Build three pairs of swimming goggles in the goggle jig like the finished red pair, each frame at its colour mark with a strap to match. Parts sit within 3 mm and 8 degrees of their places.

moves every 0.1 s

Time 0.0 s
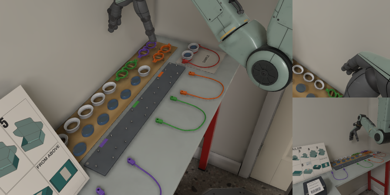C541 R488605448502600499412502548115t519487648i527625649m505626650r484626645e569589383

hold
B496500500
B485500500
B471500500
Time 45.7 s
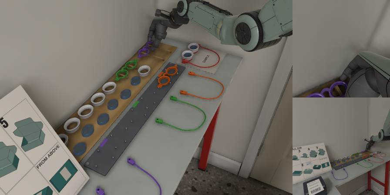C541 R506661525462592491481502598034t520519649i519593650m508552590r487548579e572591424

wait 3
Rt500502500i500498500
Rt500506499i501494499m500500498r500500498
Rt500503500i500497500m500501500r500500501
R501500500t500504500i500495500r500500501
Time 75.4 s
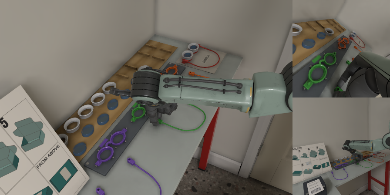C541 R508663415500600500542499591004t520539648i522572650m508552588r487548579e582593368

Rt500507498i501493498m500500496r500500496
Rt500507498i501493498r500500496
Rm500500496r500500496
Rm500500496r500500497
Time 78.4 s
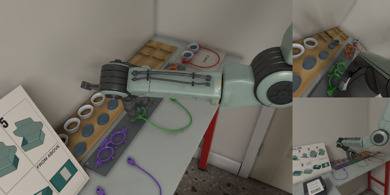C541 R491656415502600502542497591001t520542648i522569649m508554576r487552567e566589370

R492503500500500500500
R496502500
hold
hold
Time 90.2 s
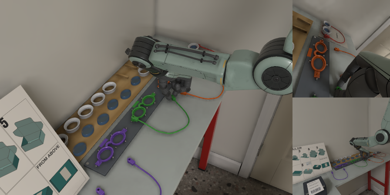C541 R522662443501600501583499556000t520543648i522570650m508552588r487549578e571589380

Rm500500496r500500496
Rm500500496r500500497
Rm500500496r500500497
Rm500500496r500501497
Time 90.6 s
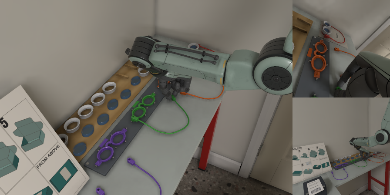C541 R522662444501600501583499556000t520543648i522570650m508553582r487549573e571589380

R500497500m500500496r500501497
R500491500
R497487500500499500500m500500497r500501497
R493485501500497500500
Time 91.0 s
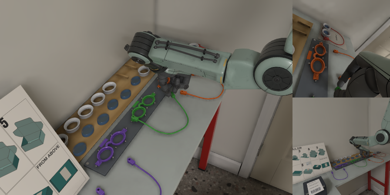C541 R521658444501600501582499557000t520543648i522570650m508553578r487550569e571589380

R490489501500493499500m500501498r500501498
R490495501500489499500m500501498r500501498
R491498501500487500500
R492499501501486500500
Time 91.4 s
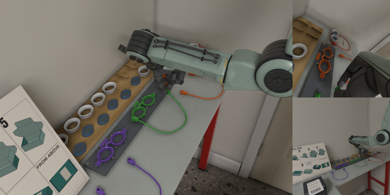C541 R517656444502600501573498568000t520543648i522570650m508554576r487551567e572589379

R491499500501486500500
R490500500500486500500
R490500500500486500500
R491499500501486500500
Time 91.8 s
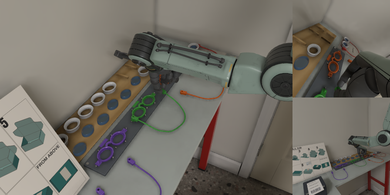C541 R512656444502600502554498584000t520543648i522570650m508554576r487551567e574590377

R492499501501486500500
R492499500500486500500
R491501500500489501500t502506499
R491503501500493501500
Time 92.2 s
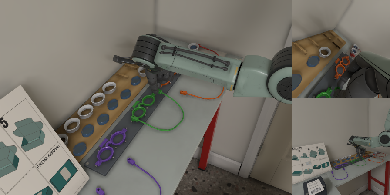C541 R508656445501600502538497592000t520543648i522570650m508554576r487551567e577591375

R491503501
R493503500501499500500
R496502500t500507498i501494498
Rt499506498
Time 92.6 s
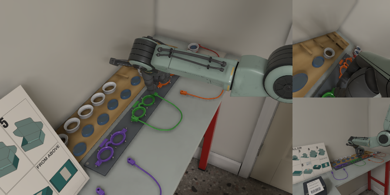C541 R506657445502600503536496593000t521548647i522566648m508554576r487551567e575591376

Rm500500501r500500501
hold
Rt499496502i499505502m500499514r500497513
Rt499499502i499502502r500497512
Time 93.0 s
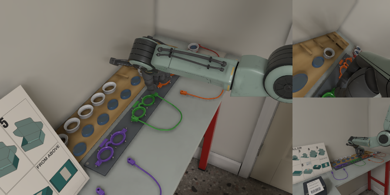C541 R506657445501600503536497593000t520547648i522568649m508552583r487549574e575591376

hold
Rt499504500i500497500
Rt500504500i501495500
Rt500497500i500499500
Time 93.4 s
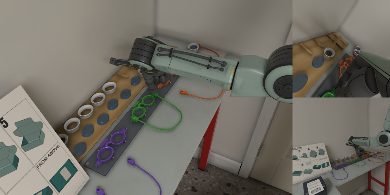C541 R506657445501600503536497593000t519549649i522566650m508553589r487548580e575591376

R500499501499504500500t500492500i499505500
R499499502498509501500t500489500i499509500
R499499502498507501500t500491500i499509500
hold
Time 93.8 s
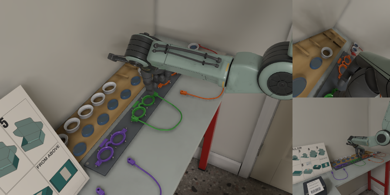C541 R506656445501600501544499590005t519539649i521573650m508553590r487548580e572590377

R500500500
hold
hold
hold
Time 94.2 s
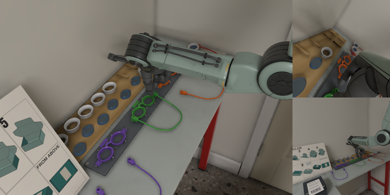C541 R506657445501600501544499590008t519537649i521575650m508553590r487548580e572590377

R500501501
R500503500
R500504500
R500504500
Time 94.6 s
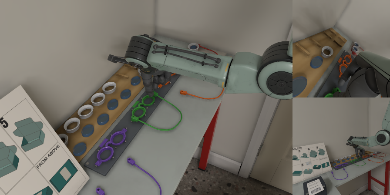C541 R506658445501600501544499590008t519537649i521575650m508553590r487548580e572590377

R500504500
R500503500
R500502500
R500502500
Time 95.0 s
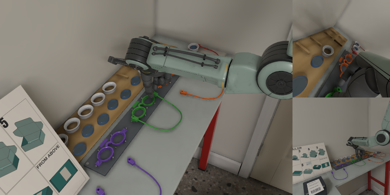C541 R506659445501600501544499590008t519537649i521575650m508553590r487548580e572590377

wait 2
R500500500t500502500i500499500
Rt500504499i500497499
Rt500501500i500499500
Rt500504500i500497500
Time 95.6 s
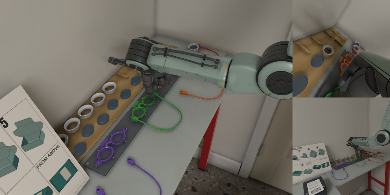C541 R506660445501600501544499590005t519539648i521574650m508553590r487548580e572590377

Ri500497500
Rt500504500i501496500
Rt500499500i501496500
Rt500501500i500499500
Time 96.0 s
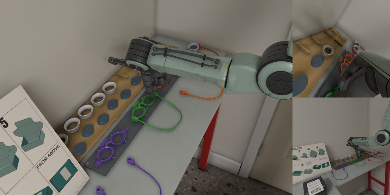C541 R506660445501600501544499590002t519541649i522570650m508553590r487548580e572590377

Rt500505499i500497499m500500499r500500499
Rt501510497i501494497m500499496r500500496
Rt501511497i501492497
Rm500500496r500500496
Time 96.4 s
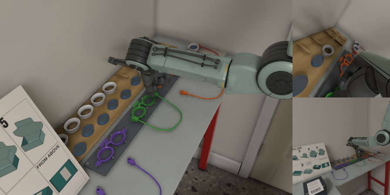C541 R506660445501600501544499590000t520543648i522570649m508552586r487548576e572590377

R500500500t501510497i501491498m500500496r500500497
Rm500500496r500500497
Rm500500496r500500497
Rt501511497i502490497m500500496r500501497
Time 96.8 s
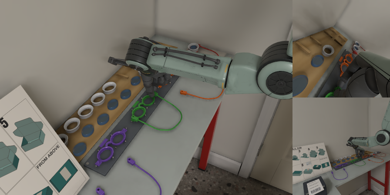C541 R506660445501600501544499590000t520543648i521570650m508552581r487549572e572590377

R500502500500499500500t502517494i503483493m500500496r500501497
R500504500500498500500t503522492i504479491m500500497r500501497
R500505500500497500500m500501497r500501498
R501506500500496500500t503523492r500501498
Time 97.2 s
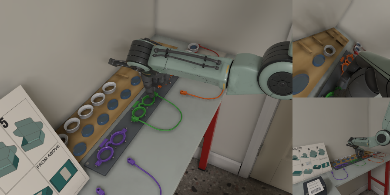C541 R505660445501600501542499591000t519543648i522568649m508553578r487550569e572590377

Ri503480492m500501498r500502499
Rr500502499
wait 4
R501506500
hold
hold
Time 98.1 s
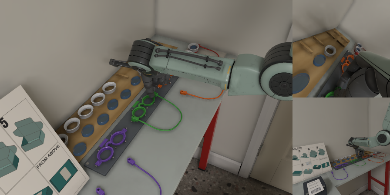C541 R505660445500600501540499592000t520543648i522568649m508554576r487552568e573590377

R501504500500497499500
R501503500500495499500
R501502500500494500500
R501501500500493500500
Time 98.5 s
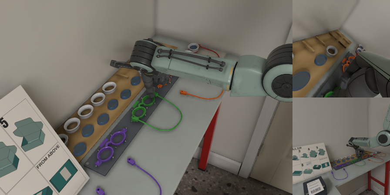C541 R505660445500600501534499594000t521543649i522569649m508554576r487552568e575591376

R501501500500493500500
R502500500500494500500
hold
hold
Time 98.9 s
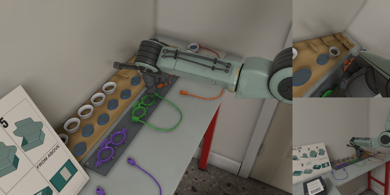C541 R506660445500600501527499596000t523543649i522569650m508554576r487552568e578591375

hold
Rt499512496i501490496
R500500500t500501500i500499500
Rt500499500i500501500
hold
Rt500499500i500501500
Rt500499500
Rt500496500i500504500
Rt500495499
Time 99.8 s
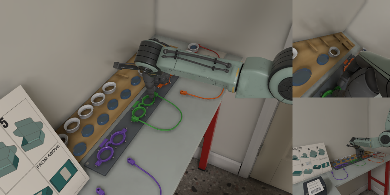C541 R506660445500600501526499596005t522539649i522573650m508554576r487552568e578591375

hold
Rt500497500i499500500m500500502r500499502
Rt498499500i499500500m500499507r500498506
Ri499501500m500497507
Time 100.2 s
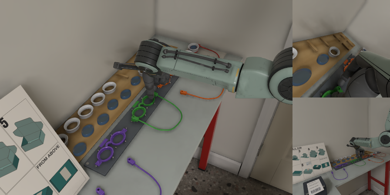C541 R506660445500600501526499596009t521536649i521574650m509553580r487550571e578591375

Rt498501500m500499508r500499507
Rm499501505r500499506
Rm499501505r500498505
R500496500r500499503
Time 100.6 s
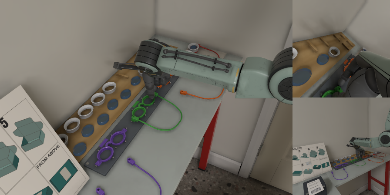C541 R506660445500600501526499596009t520536649i521576650m508552587r487549579e578591375

R501490500t499500500m500500503
R507486502r500500501
R517486504
R525491505499501500500
